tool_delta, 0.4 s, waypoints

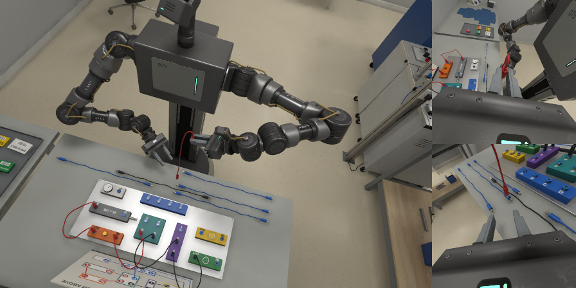R -64 1095 597, 63 50 -59, -69 0 -73, 39. L 47 773 516, -81 46 36, 41 0 91, 12. Base. Camera 1986, 13 83 54, 99 -16 0

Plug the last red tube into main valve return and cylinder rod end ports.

R500500500 L500500500500500500488 B500500500
